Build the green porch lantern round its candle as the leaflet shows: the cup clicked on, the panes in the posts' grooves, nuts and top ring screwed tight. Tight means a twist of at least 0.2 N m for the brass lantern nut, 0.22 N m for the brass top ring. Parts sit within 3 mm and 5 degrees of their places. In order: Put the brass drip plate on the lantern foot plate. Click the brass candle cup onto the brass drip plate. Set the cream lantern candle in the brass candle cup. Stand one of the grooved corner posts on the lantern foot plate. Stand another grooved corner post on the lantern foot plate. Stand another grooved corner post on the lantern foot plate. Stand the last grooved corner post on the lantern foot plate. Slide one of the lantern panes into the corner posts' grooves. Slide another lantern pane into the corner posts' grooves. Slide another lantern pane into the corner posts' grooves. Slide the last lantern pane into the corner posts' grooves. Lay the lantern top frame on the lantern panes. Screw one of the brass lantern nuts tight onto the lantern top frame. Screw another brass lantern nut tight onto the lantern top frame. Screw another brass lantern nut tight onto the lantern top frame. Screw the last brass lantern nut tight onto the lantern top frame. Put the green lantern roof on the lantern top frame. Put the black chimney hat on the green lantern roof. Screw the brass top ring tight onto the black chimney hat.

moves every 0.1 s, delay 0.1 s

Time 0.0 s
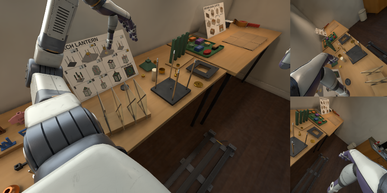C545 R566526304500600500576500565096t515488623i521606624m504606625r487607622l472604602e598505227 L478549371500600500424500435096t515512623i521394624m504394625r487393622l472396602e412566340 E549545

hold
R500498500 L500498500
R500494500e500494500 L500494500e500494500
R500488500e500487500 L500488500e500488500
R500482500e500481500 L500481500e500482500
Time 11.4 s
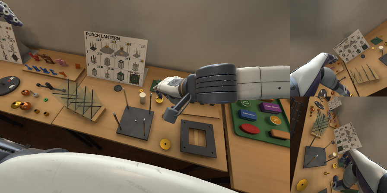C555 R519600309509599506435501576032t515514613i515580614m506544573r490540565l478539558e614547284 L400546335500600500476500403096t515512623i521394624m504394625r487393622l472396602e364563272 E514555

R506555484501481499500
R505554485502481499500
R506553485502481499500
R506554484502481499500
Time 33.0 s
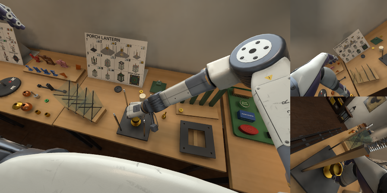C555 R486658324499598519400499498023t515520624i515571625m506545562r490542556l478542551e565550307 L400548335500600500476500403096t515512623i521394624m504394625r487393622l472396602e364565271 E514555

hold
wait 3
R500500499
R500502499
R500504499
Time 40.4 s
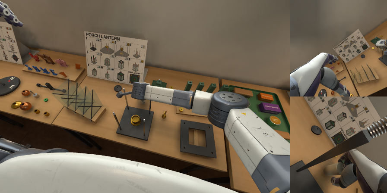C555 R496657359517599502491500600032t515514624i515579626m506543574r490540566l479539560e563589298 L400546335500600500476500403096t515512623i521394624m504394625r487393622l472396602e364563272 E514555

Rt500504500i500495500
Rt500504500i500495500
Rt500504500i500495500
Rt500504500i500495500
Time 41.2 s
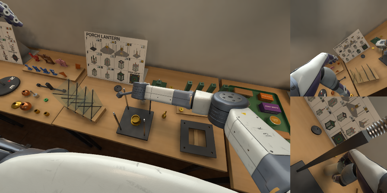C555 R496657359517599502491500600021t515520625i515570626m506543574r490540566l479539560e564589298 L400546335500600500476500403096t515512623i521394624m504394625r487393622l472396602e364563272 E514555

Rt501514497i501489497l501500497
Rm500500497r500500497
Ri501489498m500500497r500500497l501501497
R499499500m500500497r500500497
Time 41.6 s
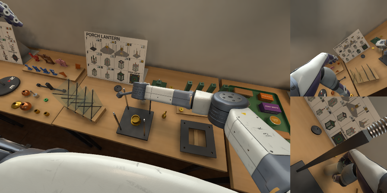C555 R496657359517599502491500600019t515522624i515569625m506544570r490540563l479540556e564589298 L400546335500600500476500403096t515512623i521394624m504394625r487393622l472396602e364563272 E514555

R499495500m500500497r500500497l500500498
R500490500m500500497r500500497l500500498
R500483500
R500479500t500511498i501488497m500500497r500501497l500501498
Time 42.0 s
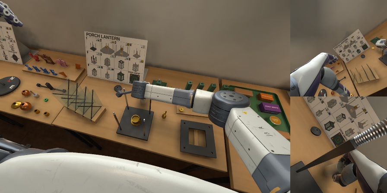C555 R496655359517599502491500600019t515522624i515569626m506544567r490540559l479540554e564588298 L400546335500600500476500403096t515512623i521394624m504394625r487393622l472396602e364563272 E514555

R500485500
R500494500
Ri502488497m500501498r500501499l500501498
hold
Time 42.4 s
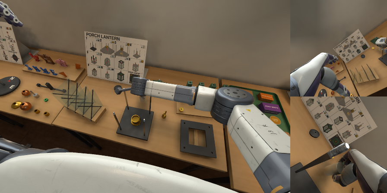C555 R496650359517599502491500600019t515522624i514569625m506544564r490541557l478541552e565585300 L400546335500600500476500403096t515512623i521394624m504394625r487393622l472396602e364563272 E514555

hold
R494488487500501500500t501512498r499501499
R488476473500502500500
R485469464501502501500e501495502
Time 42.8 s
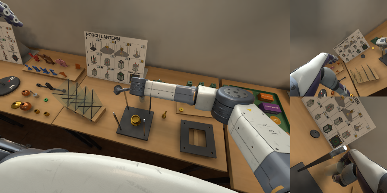C555 R494647355517599502492500600020t515522624i515569625m506545563r490542556l478542551e565585300 L400546335500600500476500403096t515512623i521394624m504394625r487393622l472396602e364563272 E514555

R485470461501502501500e500498501
R487470459501502500500e497498501
R488470459501502500500
R490470459500502500500
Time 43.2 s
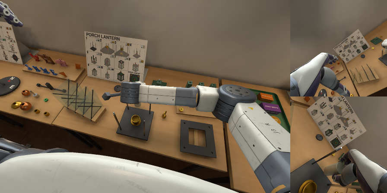C555 R488633338516599504495497600020t515522624i515569625m506545563r490542556l478542551e565583301 L400546335500600500476500403096t515512623i521394624m504394625r487393622l472396602e364563272 E514555

R492472460500502500500
R496484468500502500500
R498500478
R499522489500501500500e498515494
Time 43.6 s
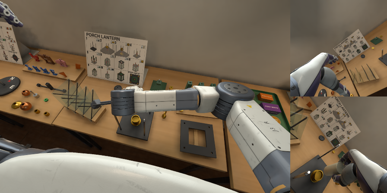C555 R486626325515599504498497600020t515522624i515569625m506545563r490542556l478542551e563582301 L400546335500600500476500403096t515512623i521394624m504394625r487393622l472396602e364563272 E514555

R500537497e499519492
R500537500e500517492
R500528500e500512494
R500515499
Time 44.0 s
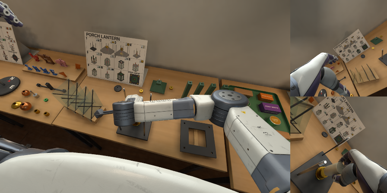C555 R486639324516599504498497600020t515522624i515569625m506545563r490542556l478542551e563588299 L400546335500600500476500403096t515512623i521394624m504394625r487393622l472396602e364563272 E514555

hold
R500500500
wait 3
R501500499
hold
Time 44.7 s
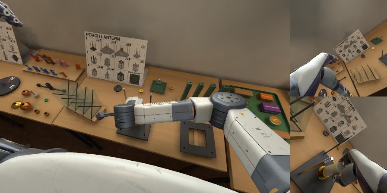C555 R486641324515599504498496600020t515522624i515569625m506545563r490542556l478542551e563589298 L400546335500600500476500403096t515512623i521394624m504394625r487393622l472396602e364563272 E514555

R501500499
hold
R500503500
R500505500
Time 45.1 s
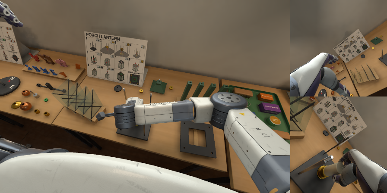C555 R486641323515599504498496600020t515522624i515569625m506545563r490542556l478542551e563590298 L400546335500600500476500403096t515512623i521394624m504394625r487393622l472396602e364563272 E514555

R500505500
R500503500
R500503500e501507496
R500504500e501511494
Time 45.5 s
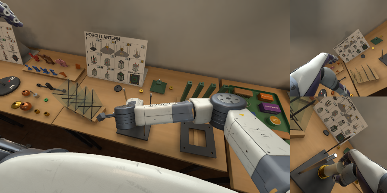C555 R486644323515599504498497600020t515522624i515569625m506545563r490542556l478542551e563591297 L400546335500600500476500403096t515512623i521394624m504394625r487393622l472396602e364563272 E514555

R500505500e501512493
R500506500e500509495
R500506500e500506496
R500505500
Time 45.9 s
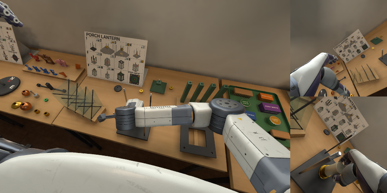C555 R486646323515599504498497600020t515522624i515569625m506545563r490542556l478542551e563595295 L400546335500600500476500403096t515512623i521394624m504394625r487393622l472396602e364563272 E514555

R500504500
R500504500
hold
R500499500
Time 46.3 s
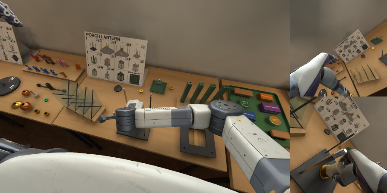C555 R486647324515599504498496600020t514522624i515569625m506545563r490542556l478542551e563596294 L400546335500600500476500403096t515512623i521394624m504394625r487393622l472396602e364563272 E514555

hold
R500500500
hold
hold
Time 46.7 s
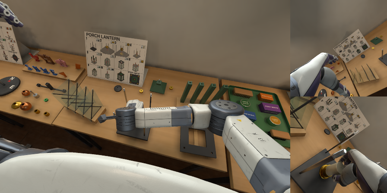C555 R486647323515599504498496600020t515522624i515569625m506545563r490542556l478542551e563595295 L400546335500600500476500403096t515512623i521394624m504394625r487393622l472396602e364563272 E514555

hold
Rt500507499i501493499
Rt500501500i500499500
Rt500498500i500502500
Rt500496500i500504500
Rt500492500i500509500m500500502r500499501l500499501
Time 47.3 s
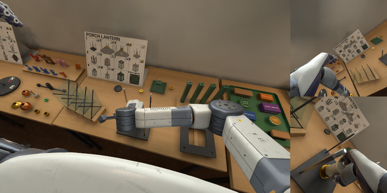C555 R486647323515599504498496600022t514521624i515570626m506545563r490542556l478542551e563595295 L400546335500600500476500403096t515512623i521394624m504394625r487393622l472396602e364563272 E514555

Rt500492500i500510500m500499506r501497503
Rt501496500i501507500m500498507r500499506l501498505
Rm500499507r500499505l501499504
Rm500500505l501498504
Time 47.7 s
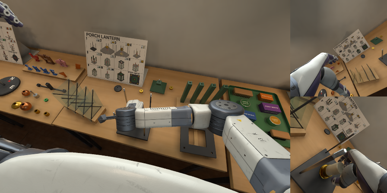C555 R486647323515599504498496600034t515513624i515581626m506543569r490540560l478540554e563595294 L400546335500600500476500403096t515512623i521394624m504394625r487393622l472396602e364563272 E514555

Rr500500502l500499504
R500498500m500501502r500500502l500500504
R500491500m500500501r500500502
R500481500r500500502
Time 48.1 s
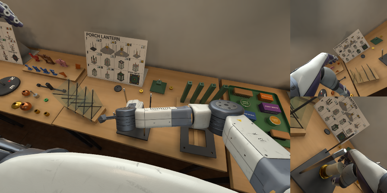C555 R486647323515599504498497600034t515513624i516581626m506544574r490540564l478539559e563595295 L400546335500600500476500403096t515512623i521394624m504394625r487393622l472396602e364563272 E514555

R500469500r500500502
R502461502t500505500i499495500
R507457508e506473513
R514459514t500505500i500495500e514462515
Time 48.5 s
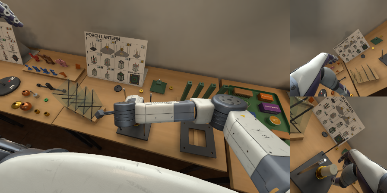C555 R487633324515599504498496600030t515515624i515578626m506543574r490540566l478539559e564587299 L400546335500600500476500403096t515512623i521394624m504394625r487393622l472396602e364563272 E514555

R523461520499501501500t499500500i500499500e523449516
R530465523499502502500t500506499i501493499e531443512
R537470525499503503500t500501500i500498500e539449504
R541475525499503503500t501506499i501493499e542466495
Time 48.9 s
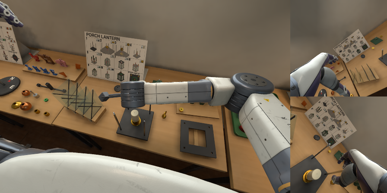C555 R497618332514599503500497600023t515520624i515573625m506543574r490540566l478540559e577566303 L400547335500600500476500403096t515512623i521394624m504394625r487393622l472396602e364563272 E514555

R545481524499503503500t500499500i500501500
R547485523499503503500
R549489523499503503500t500498501
R549492522500503503500
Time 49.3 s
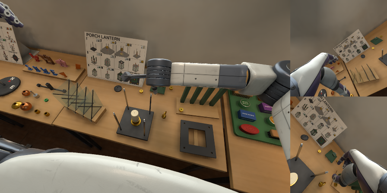C555 R515610342509600501504498600022t515521624i516572625m506543574r490540566l478540559e594560298 L400547335500600500476500403096t515512623i521394624m504394625r487393622l472396602e364563272 E514555

R550495522500503504500
R550499520500503504500
R551502519500503503500
R551506518500503503500
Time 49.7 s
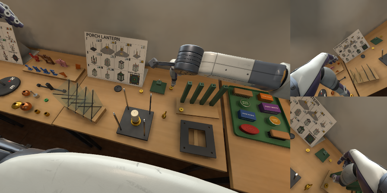C555 R536609351504600501509499600023t515520625i516573625m506543574r490540566l478540559e609559287 L400547335500600500476500403096t515512623i521394624m504394625r487393622l472396602e364563272 E514555

R548512517500503503500
R542518514500503503500
R529523509
R515522505
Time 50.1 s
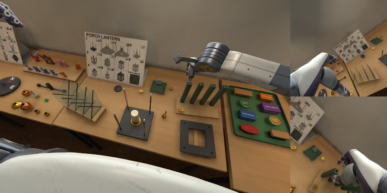C555 R555614357500600500513500599023t515520625i516573625m506543574r490540566l478540559e617562279 L400547335500600500476500403096t515512623i521394624m504394625r487393622l472396602e364563272 E514555

R505513502
R501504500
hold
hold
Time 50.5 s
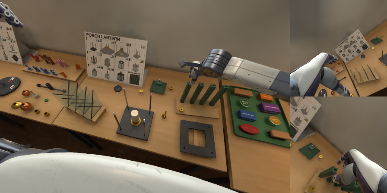C555 R557619358500600500513500599023t515520625i516573625m506543574r490540566l478540559e618563278 L400547335500600500476500403096t515512623i521394624m504394625r487393622l472396602e364563272 E514555

R503502502500501500500
R504504504500502500500
R503507503
R501510501
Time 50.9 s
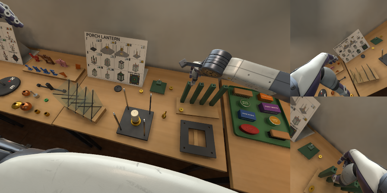C555 R558620358500600500514500599023t515520625i516573625m506543574r490540566l478540559e617564279 L400547335500600500476500403096t515512623i521394624m504394625r487393622l472396602e364563272 E514555

R500515500
R500518500
R500516500
R500510500
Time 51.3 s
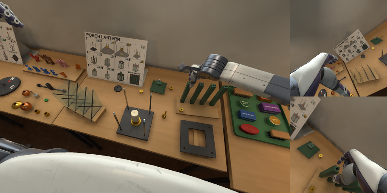C555 R558626359500600500514500599023t515520625i516573625m506543574r490540566l478540559e617567279 L400547335500600500476500403096t515512623i521394624m504394625r487393622l472396602e364563272 E514555

hold
hold
hold
Rt500507499i500496500
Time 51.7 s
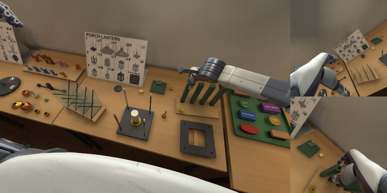C555 R558628359500600500514500599023t515520625i516573625m506543574r490540566l478540559e617568278 L400547335500600500476500403096t515512623i521394624m504394625r487393622l472396602e364563272 E514555

hold
Rt500506500
Rt500503500i500496500
Rt500503500
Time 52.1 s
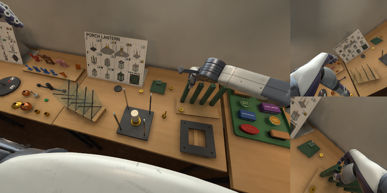C555 R558628359500600500514500599014t515527624i516569625m506543574r490540566l478540559e617568278 L400547335500600500476500403096t515512623i521394624m504394625r487393622l472396602e364563272 E514555

Rt500504500i500496500
Ri500496500
Rt500503500i500496500
Rt500504500i500496500
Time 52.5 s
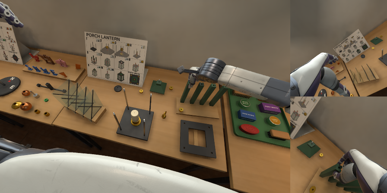C555 R558628359500600500514500599009t515530624i516565625m506543574r490540566l478540559e617568278 L400547335500600500476500403096t515512623i521394624m504394625r487393622l472396602e364563272 E514555

Rt500505499i500495499
Rt500511497i501489497m500500497r500500497l501500498
Rt501516494i502484494
Rm500500497r500500497l501500497
Rt502517494i503483494m500500497r500500497
R500497500i503484495m500500497l501500498
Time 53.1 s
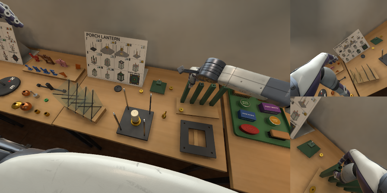C555 R558628359500600500514500599006t515532624i515563625m507543571r490540563l479540557e617568278 L400547335500600500476500403096t515512623i521394624m504394625r487393622l472396602e364563272 E514555

R500493500m500500497r500500497l500500498
R500483500m500500497l500500498
R500472500m500500497r500501497l500500498
R500471500
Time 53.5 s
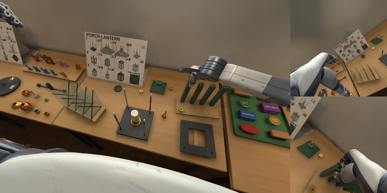C555 R558625359500600500515500599006t515532624i516563625m507544567r490540560l479540555e617566278 L400547335500600500476500403096t515512623i521394624m504394625r487393622l472396602e364563272 E514555

R500484500m500500497r500501498l500501498
hold
hold
Rt502517495m500501499r500501499l500501499
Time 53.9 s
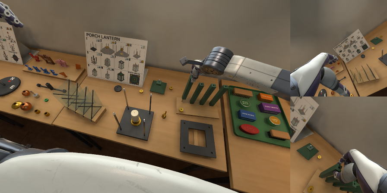C555 R558618359500600500515500599006t515532624i516563625m507544564r490541557l478541552e618563279 L400547335500600500476500403096t515512623i521394624m504394625r487393622l472396602e364563272 E514555

hold
R495493496
R487480491i502483494r499501499l500501499
R478470485500501500500
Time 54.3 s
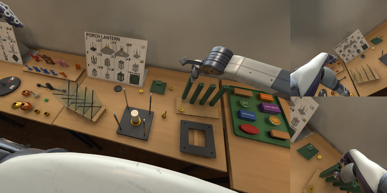C555 R558617358500600500515500599006t515532624i516563625m507544563r490542557l478541552e618562279 L400547335500600500476500403096t515512623i521394624m504394625r487393622l472396602e364563272 E514555

R469466479
R463467474500502500500
R460467473
R461469473500502499500
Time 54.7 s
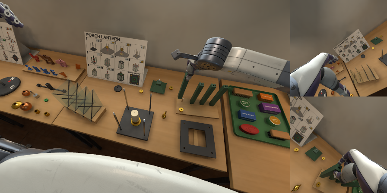C555 R546604350500600501516499599006t515532624i515563625m507544563r490542556l478542551e615557283 L400547335500600500476500403096t515512623i521394624m504394625r487393622l472396602e364563272 E514555

R460471473
R459472473500502500500
R458473472
R458474472500501500500e465475521
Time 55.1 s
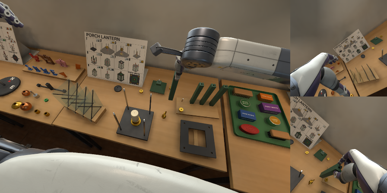C555 R529591339500600502519498598007t515532624i515563625m507544563r490542556l478542551e605551291 L400547335500600500476500403096t515512623i521394624m504394625r487393622l472396602e364563272 E514555

R457474472500501500500e462460518
R456476473500502499500e458447514
R455477473e454440507
R454480474499502500500e451445502
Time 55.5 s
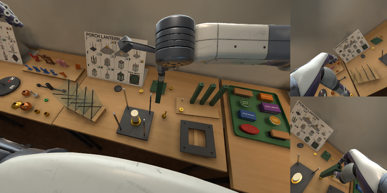C555 R511581327500600502521498598007t515532624i515563625m507544563r490542556l478542551e590535299 L400546335500600500476500403096t515512623i521394624m504394625r487393622l472396602e364563272 E514555

R452482475500502500500e447452499
R450485478e445459495
R448488481500501500500e443468494
R447492484500502500500e443487498
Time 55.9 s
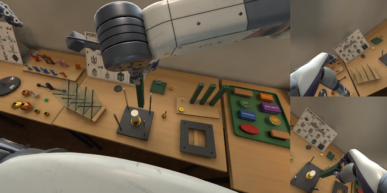C555 R492573317501600503523497597007t515532624i515563625m507544563r490542556l478542551e568514299 L400546335500600500476500403096t515512623i521394624m504394625r487393622l472396602e364563272 E514555

R446495488e444500500
R454501492500501501500
R468508495
R483510498
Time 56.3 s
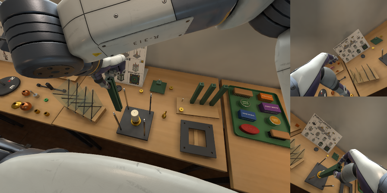C555 R471571312501600503525497597007t515532624i515563625m507544563r490542556l478542551e546511298 L400546335500600500476500403096t515512623i521394624m504394625r487393622l472396602e364563272 E514555

hold
R500501500
hold
hold
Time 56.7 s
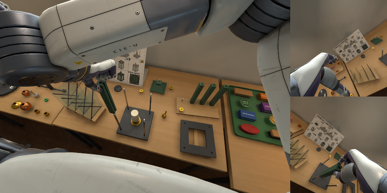C555 R466574311501600503526497597007t515532624i515563625m507544563r490542556l478542551e540513298 L400546335500600500476500403096t515512623i521394624m504394625r487393622l472396602e364563272 E514555

hold
Re499508504
Re499516507
Re500520509
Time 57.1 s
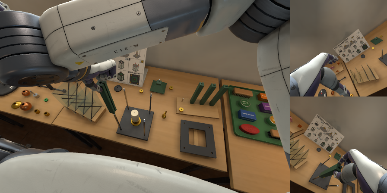C555 R466574311501600503525497597007t515532624i515563625m507544563r490542556l478542551e541515299 L400546335500600500476500403096t515512623i521394624m504394625r487393622l472396602e364563272 E514555

R499500500
R498502499500501500500
R498502499
hold
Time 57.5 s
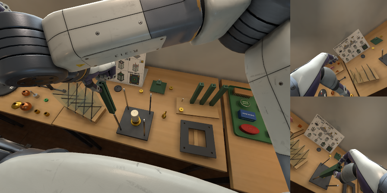C555 R466574311501600503526497597007t515532624i515563625m507544563r490542556l478542551e540519300 L400547335500600500476500403096t515512623i521394624m504394625r487393622l472396602e364563272 E514555

hold
hold
Re500496498
R501500499
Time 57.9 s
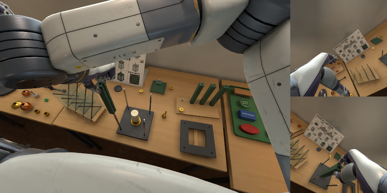C555 R465575311501600503526497596007t515532624i515563625m507544563r490542556l478542551e540519300 L400546335500600500476500403096t515512623i521394624m504394625r487393622l472396602e364563272 E514555

Re501491496
R501499499
hold
hold
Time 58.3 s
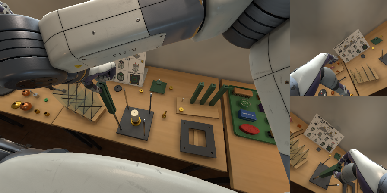C555 R466574311501600503526497596007t515532624i515563625m507544563r490542556l478542551e540516299 L400546335500600500476500403096t515512623i521394624m504394625r487393622l472396602e364563272 E514555

hold
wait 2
R500501500
R500502501
R500503501
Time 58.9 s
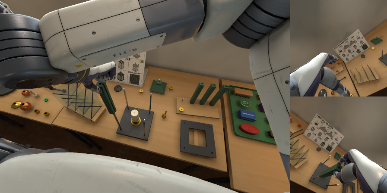C555 R466574311501600503526497596007t515532624i515563625m507544563r490542556l478542551e540516299 L400546335500600500476500403096t515512623i521394624m504394625r487393622l472396602e364563272 E514555

R500504500
R500504499
R500503500
R500504500
